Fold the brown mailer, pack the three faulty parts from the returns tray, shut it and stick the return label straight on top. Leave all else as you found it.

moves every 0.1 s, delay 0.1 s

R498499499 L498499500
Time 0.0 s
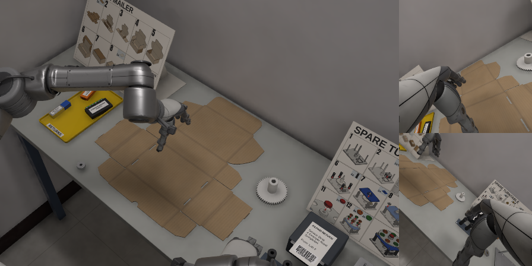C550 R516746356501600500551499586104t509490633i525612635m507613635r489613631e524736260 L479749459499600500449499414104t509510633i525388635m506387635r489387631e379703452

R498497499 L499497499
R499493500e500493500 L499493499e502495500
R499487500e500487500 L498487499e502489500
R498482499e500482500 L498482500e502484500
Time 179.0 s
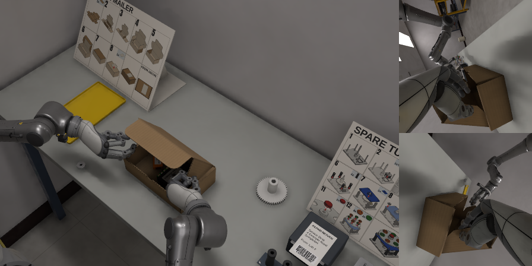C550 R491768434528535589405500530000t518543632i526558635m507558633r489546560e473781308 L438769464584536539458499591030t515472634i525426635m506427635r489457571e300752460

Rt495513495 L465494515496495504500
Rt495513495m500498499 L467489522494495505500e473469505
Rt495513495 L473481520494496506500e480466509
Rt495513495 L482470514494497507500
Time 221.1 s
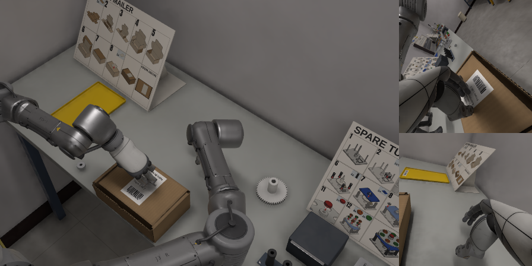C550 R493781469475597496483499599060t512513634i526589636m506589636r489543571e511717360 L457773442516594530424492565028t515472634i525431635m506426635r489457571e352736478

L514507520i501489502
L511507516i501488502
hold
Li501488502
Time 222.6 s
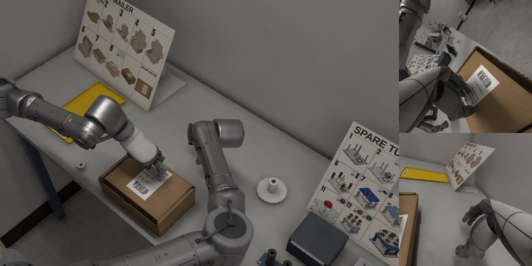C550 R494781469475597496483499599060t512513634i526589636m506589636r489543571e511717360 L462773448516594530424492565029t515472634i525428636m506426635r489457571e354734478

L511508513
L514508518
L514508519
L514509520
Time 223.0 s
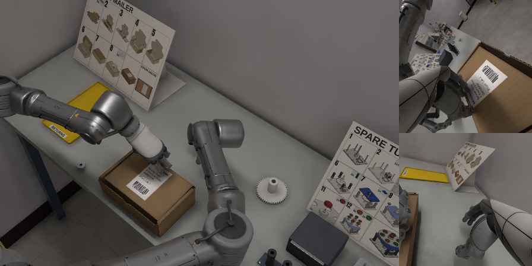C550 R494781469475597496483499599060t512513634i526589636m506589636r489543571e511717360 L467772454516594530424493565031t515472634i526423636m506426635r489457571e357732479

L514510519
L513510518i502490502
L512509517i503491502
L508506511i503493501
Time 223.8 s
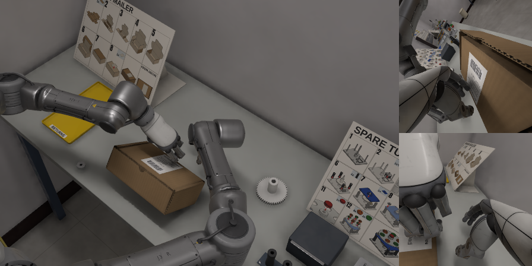C550 R494781469475597496483499599060t512513634i526589636m506589636r489543571e511717360 L474774463515594531424491564034t515472634i527418637m506426635r489457571e362730478

Li500504499
L499502500i500505499
Li500504499
Li499503499
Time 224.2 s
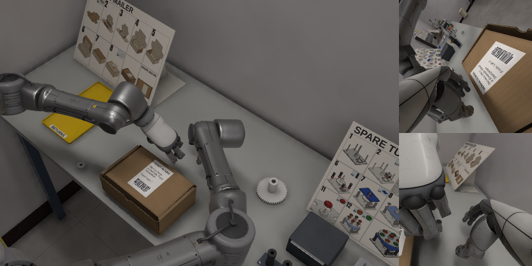C550 R494781469474597496483499599060t512513634i526589636m506589636r489543571e511717360 L474775463515594531424491564031t515472634i527424636m506426635r489457571e362730478

R500495498 L499495499
R504486497502500499500 L497485501499500500500i499501500
R508477496503501498500e506488494 L493476503497499499500
R510474492503502498500e509484490 L485475506496497498500i500501500
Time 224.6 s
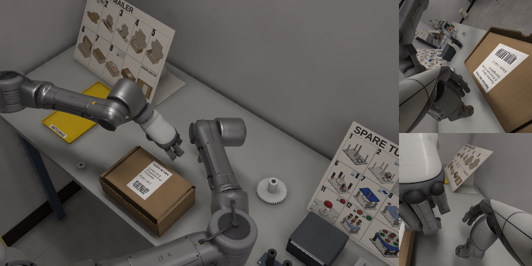C550 R496776469476597499483497599060t512513634i526589636m506589636r489543571e513714358 L473769464515594529423493564030t515472634i526426635m506426635r489457571e361727480

R512475487504503497500 L476478509496495498500
R515476479506504496500 L468479512495493497500
R518477471508506496500 L462480514494492497500
R519478464509508497500 L459482514494492497500
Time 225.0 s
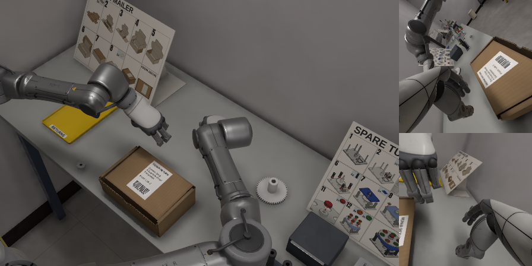C550 R505764459483598511491487599060t512513634i526589636m506589636r489543571e520708344 L457759470517596523417502555030t515472634i526426635m506426635r489457571e345725483

R520478460509508497500 L459482515494492497500
R520479460509508496500 L459482515494491497500
R520480461509509496500 L459482516494491498500
R520480461509509496500 L460482516494492498500
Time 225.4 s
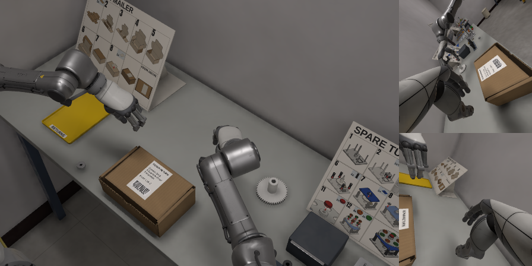C550 R513756445490596525502475597060t512513634i526589636m506589636r489543571e524707319 L442752476519596518411509545030t515472634i526426635m506426635r489457571e324720484

R518482465508507496500 L465484513495493498500
R509490480504504498500 L480491507497496499500
R502498494
L500501501
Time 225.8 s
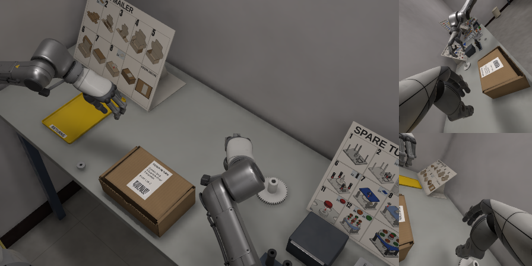C550 R518751435496595532507468594060t512513634i526589636m506589636r489543571e523708307 L432748479520597515409513538030t515472634i526426635m506426635r489457571e313717482

L500501500500500500500
hold
hold
hold
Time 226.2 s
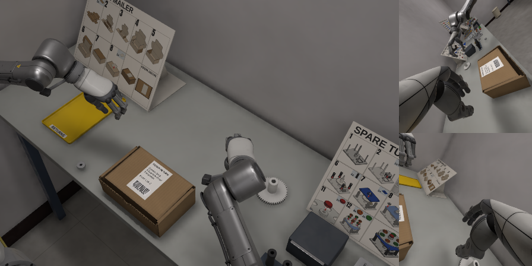C550 R518751436496595532507468595060t512513634i526589636m506589636r489543571e523708307 L433748479520597515409513538030t515472634i526426635m506426635r489457571e313717482

R499499498
R499499498
hold
hold
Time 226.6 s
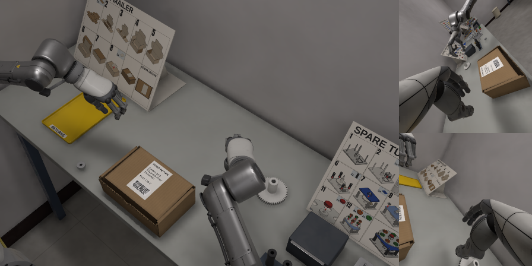C550 R518751435496595532507469595060t512513634i526589636m506589636r489543571e523707307 L433748479520597515409513538030t515472634i526426635m506426635r489457571e313717482

hold
hold
hold
hold
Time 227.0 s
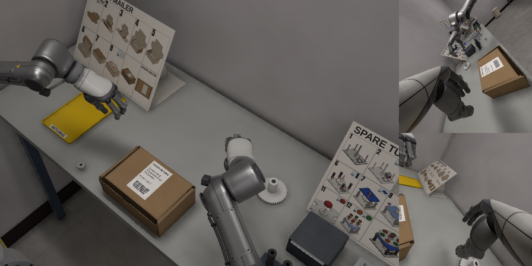C550 R518751435496595532507469595060t512513634i526589636m506589636r489543571e523707307 L433748479520597515409513538030t515472634i526426635m506426635r489457571e313717482

hold
hold
hold
hold
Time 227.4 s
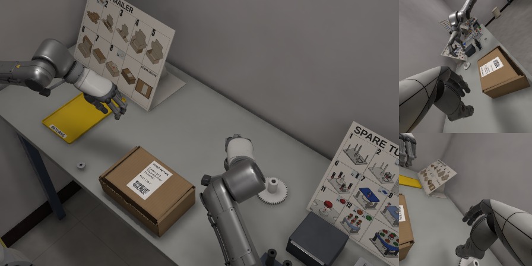C550 R518751435496595532507469595060t512513634i526589636m506589636r489543571e523707307 L433748479520597515409513538030t515472634i526426635m506426635r489457571e313717482

done
